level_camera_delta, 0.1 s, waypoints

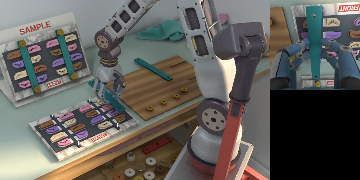R -47 959 1266, 1 100 0, -81 1 -59, 21, tips 18 -18 145, 18 19 146, -18 19 146, -18 -18 145. Base. Camera 1051, 3 59 81, 100 -5 0

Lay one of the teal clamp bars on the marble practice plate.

R428509438500505500486t500526487i500462478m500463479r500537479 B500500500
